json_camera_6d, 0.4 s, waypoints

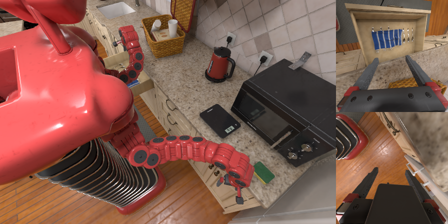R 300 377 793, 4 59 81, 98 15 -16, 80. L -314 -448 1218, -20 25 95, -51 -85 12, 79. Camera 1811, -4 -59 -81
{"right": {"position": [0.300, 0.377, 0.793], "rotation": [0.210, -0.793, 0.572, 0.977, 0.147, -0.155], "gripper": 0.080}, "left": {"position": [-0.314, -0.448, 1.218], "rotation": [-0.837, 0.460, -0.295, -0.510, -0.852, 0.120], "gripper": 0.079}}

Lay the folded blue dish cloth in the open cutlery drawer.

{"done": true}
